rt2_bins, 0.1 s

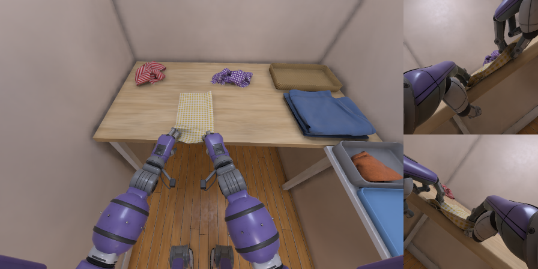R 478 -21 815, 65 17 -74, 72 19 67, 0, tips 16 40 123, 25 54 125, 7 54 124, -10 43 56. L 493 112 787, 66 -18 -73, -71 19 -68, 57, tips 15 -12 124, 24 -85 126, 7 -84 126, -10 -40 66. Base. Head 0 54. Camera 153 0 1317, 58 0 -81, 0 -100 0

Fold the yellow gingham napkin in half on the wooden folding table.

0 128 128 128 128 128 128 255 128 128 128 128 128 128 128 128 128 128 128 128 127 127 129 128 128 128 146 128 128 128 127 129 128 127 119 128 128 128 128 128 128 128 128 128
